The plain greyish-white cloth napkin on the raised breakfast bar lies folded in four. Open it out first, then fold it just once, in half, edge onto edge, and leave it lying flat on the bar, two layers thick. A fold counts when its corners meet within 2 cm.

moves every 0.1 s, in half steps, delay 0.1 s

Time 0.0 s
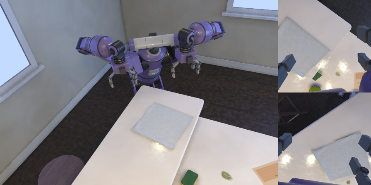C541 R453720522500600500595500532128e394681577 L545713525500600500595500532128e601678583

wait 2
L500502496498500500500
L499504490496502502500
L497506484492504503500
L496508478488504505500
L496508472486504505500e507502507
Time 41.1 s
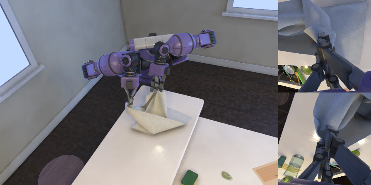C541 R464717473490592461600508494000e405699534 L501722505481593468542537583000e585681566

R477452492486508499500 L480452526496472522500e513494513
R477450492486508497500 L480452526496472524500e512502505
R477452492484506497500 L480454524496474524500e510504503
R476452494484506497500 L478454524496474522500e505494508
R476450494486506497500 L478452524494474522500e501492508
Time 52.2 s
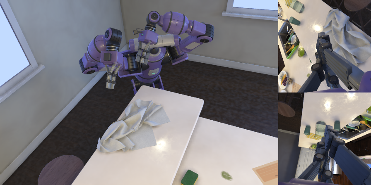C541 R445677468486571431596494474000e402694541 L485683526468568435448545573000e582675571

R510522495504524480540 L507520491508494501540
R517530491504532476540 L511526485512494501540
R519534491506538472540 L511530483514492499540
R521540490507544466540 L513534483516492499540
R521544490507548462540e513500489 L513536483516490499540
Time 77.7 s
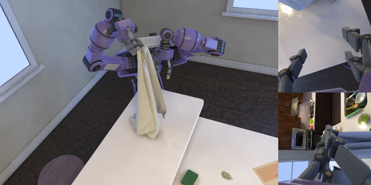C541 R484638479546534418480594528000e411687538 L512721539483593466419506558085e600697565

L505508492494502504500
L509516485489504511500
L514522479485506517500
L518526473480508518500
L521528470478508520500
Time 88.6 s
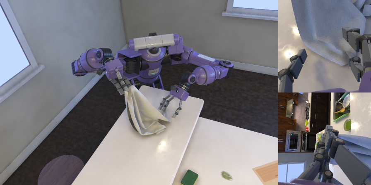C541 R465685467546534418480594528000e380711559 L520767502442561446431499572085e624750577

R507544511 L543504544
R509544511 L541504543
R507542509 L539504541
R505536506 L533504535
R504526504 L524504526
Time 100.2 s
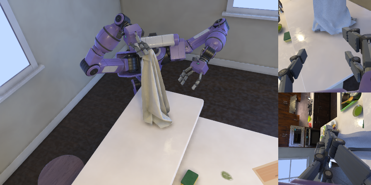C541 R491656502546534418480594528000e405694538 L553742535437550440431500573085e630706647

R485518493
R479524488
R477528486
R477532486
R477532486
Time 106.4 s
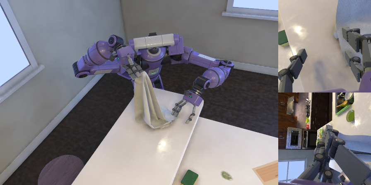C541 R480678485546534418480594528000e386708551 L538767487443561446431500572085e627752582

R519502489 L536504503
R517500487 L538504501
R519500487 L538504503
R519502487 L538504503
R519506484 L536504503
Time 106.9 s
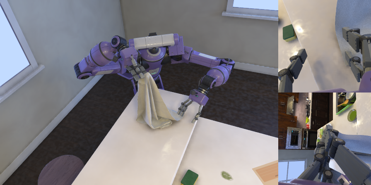C541 R485678482546535418480594528000e390707545 L548767488443561446431500572085e630751588

R518510479e509498491 L530502502
R516518473e506498495 L524504502
R516524471 L516504501
R517532465 L510504501
R515538459
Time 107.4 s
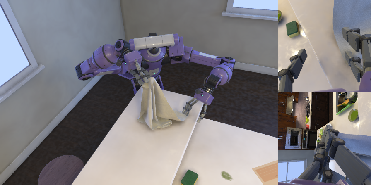C541 R489682477546535418480594528000e392707543 L554767488443561446431500572085e631751591

R513542457
R513542457 L502504500
R515542457
R515540459 L504504500
R513536463
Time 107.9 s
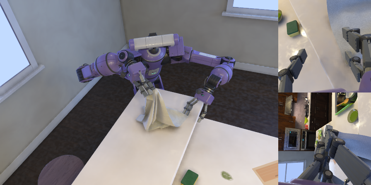C541 R493693465546535418480594528000e394710540 L554767488443561446431500572085e632751591

R511530469
R508520479
R505512486
R502506494
hold
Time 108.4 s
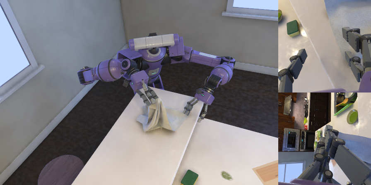C541 R496700457546534418480594528000e395712537 L555767488443561446431500572085e632751592

hold
hold
hold
L502500500
L504488500500500498500
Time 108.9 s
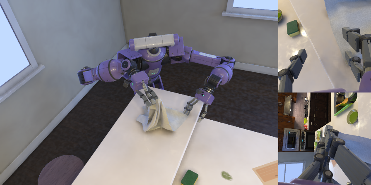C541 R496700458546534418480594528000e395712537 L555767488443561446431500572085e632751592

L504474502502496498500
L498468506508490497500
L491474507517484493500
L485486507521480492500
L483496509525476492500
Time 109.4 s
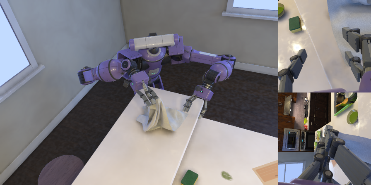C541 R496700458546534418480594528000e395712537 L554760490450568446425496566085e631746589

L481498509527474492500
L481496509525474492500
L481496509525476490500
L479498508527476490500
L479498508527474492500e466464453
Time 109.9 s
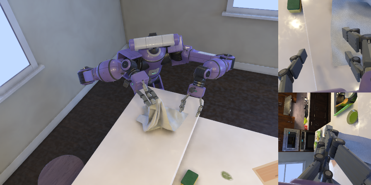C541 R496700458546534418480594528000e395712537 L549760492470585456410489542085e623735575

L481498509527474492500
L481496509527474490500
L481496511525474490500
L481496509525476492500
L481498509527476492500
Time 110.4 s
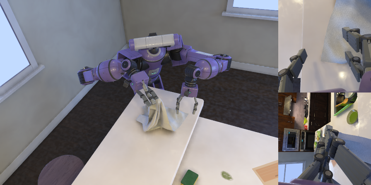C541 R496700457546534418480594528000e395712537 L544759494485595471402490518085e615729566

L479498510527474490500
L479496510525474490500
L481496509525476492500e456468470
Re500500500 L483496509523478492500e460460479
L487498507517484493500e467464485
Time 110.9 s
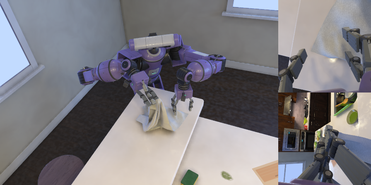C541 R496700457546534418480594528000e395712537 L539758497497600493400497492085e602722556

L492498505510490497500e482476495
L496500502506494498500
L500498500
L500500500
hold
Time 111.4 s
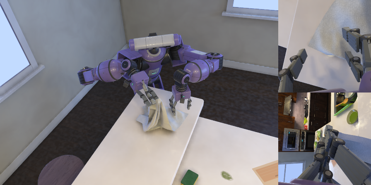C541 R496700457546534418480594528000e395712537 L537758498500600501401500485085e597716553

hold
L498510500500498500500
L494528502500494500500
L490536503500494500500
L490530505500494500500
L494520504
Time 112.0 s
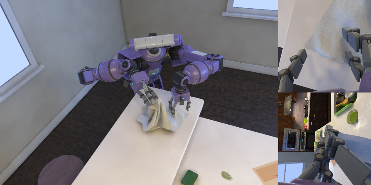C541 R496700457546534418480594528000e395712537 L536763498500600500402500482085e597718553

hold
hold
hold
hold
L502502506500512500487
L503506512500524500500
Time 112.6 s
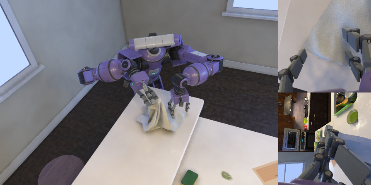C541 R496700457546534418480594528000e395712537 L535765499500600500402500480085e597720553

L505512510500518500500
L504514504
L504518500
L502518500500500502500
L502516500
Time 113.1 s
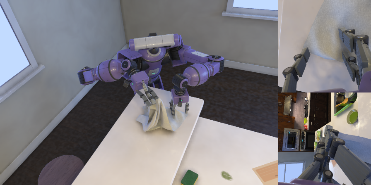C541 R496700457546534418480594528000e395712537 L536768501501600500400501492072e599722554

L500512500
L500510500
L500508500
L500506500
hold
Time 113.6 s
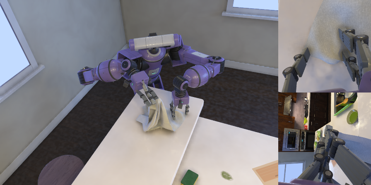C541 R496700457546534418480594528000e395712537 L536771501500600500400500492072e600723554

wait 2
L498502500500500500490
L498502500500500500490
L496500500500500500490
L496500500
L496498500
L496500500500500500490
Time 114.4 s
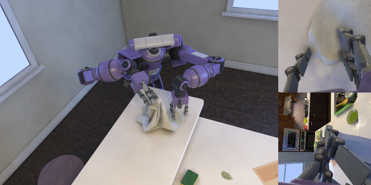C541 R496700457546534418480594528000e395712537 L535771501500600500400500492062e600723554

L496500500500500500490
L496502500500500500490
L498502498500500500490
L500502498500500500490
L500502500500500500490
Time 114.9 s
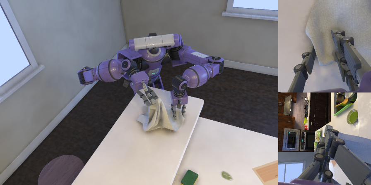C541 R496700458546534418480594528000e395712537 L534771500500600500400500492040e599723553

L500502500500500500490
hold
hold
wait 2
L500502500498500498490
L498502500498500498490
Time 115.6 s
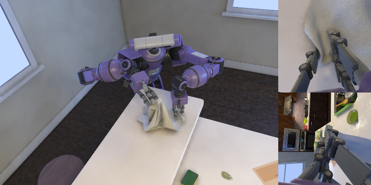C541 R496700458546534418480594528000e395712537 L534771500500600500400500492027e599723553

L496502500500500500490
L496502500500500500492
L496502500500500500495
L496502500
L496502500
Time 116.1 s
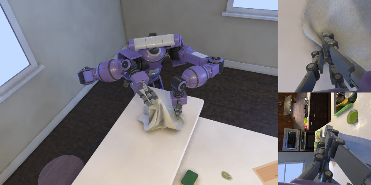C541 R496700457546534418480594528000e395712537 L534771500500600500400500492000e598723553

L496502500
L496502500
L496502498
hold
L498502500
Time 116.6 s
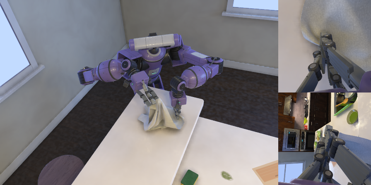C541 R496700458546534418480594528000e395712537 L533772500500600500400500492000e597723552

hold
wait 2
R498500498 L500492500496508496500
L498482500493514493500
R496498498 L496474502491520489500
R496498498 L496470502489524487500
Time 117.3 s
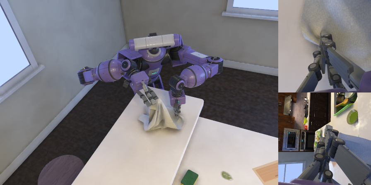C541 R496700457546535418480594528000e395712537 L532769500504600496400503499000e596721552

R494498498 L496470500487526487500
R494498498 L496470500487528487500
R494498496 L498472500487530487500
R494498496 L496474502485530487500
R492498497 L496478502485530487500
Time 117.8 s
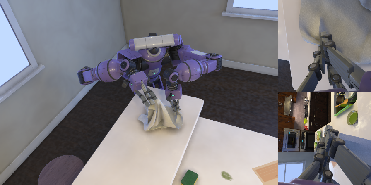C541 R494700456546534418480594528000e395712537 L531762500512598483404516521000e595716553

R492496497 L496478502485530487500
R492496495 L496478500485530487500
R492498495 L496478500487530487500
R492498495 L496478500487530487500e507478513
R494496496 L496478502485530489500
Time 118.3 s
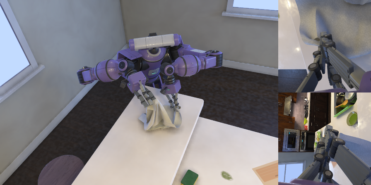C541 R492699455546534418480594528000e394712539 L530755501517592464418533546000e597710555

R494496498 L496478502485530489500
R494500498 L496478502485530487500
R492498495 L496476500485530487500
R492498495 L494476502487530487500
R492496495 L494476502485528487500
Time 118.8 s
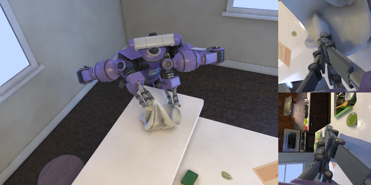C541 R490698454546535418480594528000e393712539 L529750501515584448436549560000e599708558

R492496495500502498500 L494474504483528489500
R490494495 L492472505483528489500
R488492495500502500500 L494468505481526488500
R486492495498504500500 L489464507477524488500
R486492495 L489462509475524488500
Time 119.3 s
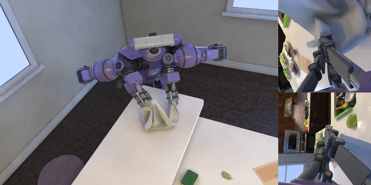C541 R488697453546534418481594528000e393712540 L527742502508573432460565564000e604706563

R486490495500504498500 L487460511475524490500
R485488493500504498500 L489460511475522490500
R485490493500504500500 L487460511475522488500
R485490493500506500500 L487460511475522488500e518488526
R484490495 L487458511475524490500
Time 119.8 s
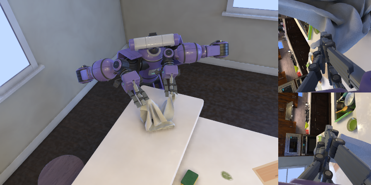C541 R484694451543533416482594529000e392712541 L524731505498554416481583553000e608704568

R486488495498504498500 L489458511477522490500
R486488495498504498500 L487456513479522490500
R486488495500504500500 L483452513479520492500
R484484497500504500500 L483448513482518495500
R484482497500504498500 L483444515486516497500
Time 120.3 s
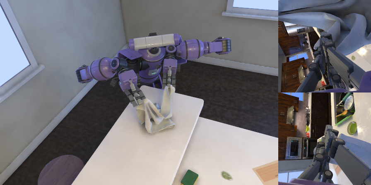C541 R480691450540533414484595529000e392712541 L520719508484535408498593535000e613702575

R486480497500504498500 L483440517488514497500e506480525
R486478499500504500500e502488504 L480436518490512499500
R486478499498504500500e502488504 L478434518492512499500
R486476501498504498500 L478432518494512500500
R486480499500504498500 L478434518494512500500
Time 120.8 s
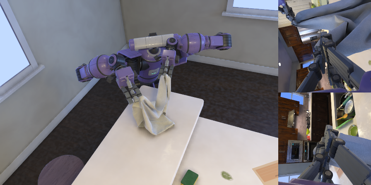C541 R475685449537532413487595529000e392710542 L514700513471525407505597525000e614696581

R486476499500504498500 L480434518492512501500
R488478499500504500500 L480436518492510501500
R488478499 L481438516494510500500
R488482499498502500500 L483448515494508500500e495480512
R490486499498504498500 L487458511494506500500
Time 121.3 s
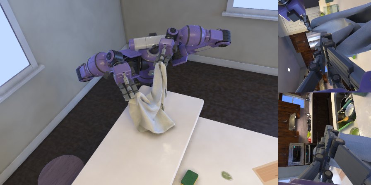C541 R472680449535532412488595529000e393709541 L509685518463520409506598519000e613692583

R494490500 L491470509496506500500
R498494500 L496482506
L498492502
hold
R498500500
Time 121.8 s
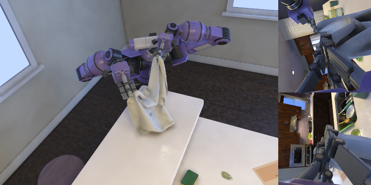C541 R471677449533531411489595529000e393709541 L507677520460518410507598516000e612690585

hold
hold
hold
hold
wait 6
R498484502 L498484502
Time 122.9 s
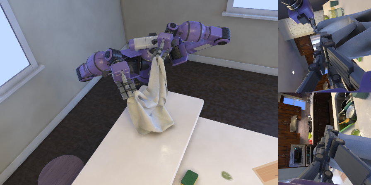C541 R470677449533530411489595529000e393709541 L507677520460518410507598516000e612690584

R494468504 L494468505
R490458505 L491458509500502500500
R490454505 L491456511
R488448505 L491448511
R487442507 L487440511
